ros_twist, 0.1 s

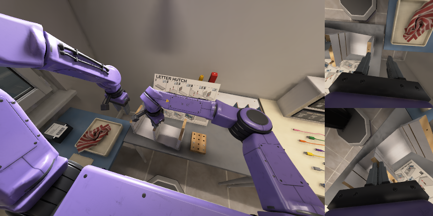R 392 125 179, 0 0 -100, 59 81 0, 6. L 410 306 229, 1 0 -100, 13 99 0, 46. Base. Head 14 52. Camera 122 18 694, 60 15 -79, 24 -97 0

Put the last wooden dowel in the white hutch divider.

right_twist: {linear: {x: 0.000, y: 0.000, z: -0.004}, angular: {x: 0.00, y: 0.00, z: 0.00}}
right_gripper: {position: 0.000}
left_twist: {linear: {x: 0.000, y: 0.000, z: 0.000}, angular: {x: 0.00, y: 0.00, z: 0.00}}
left_gripper: {position: 0.046}
cmd_vel: {linear: {x: 0.000, y: 0.000}, angular: {z: 0.00}}
head: {pan: 0.00, tilt: 0.00}
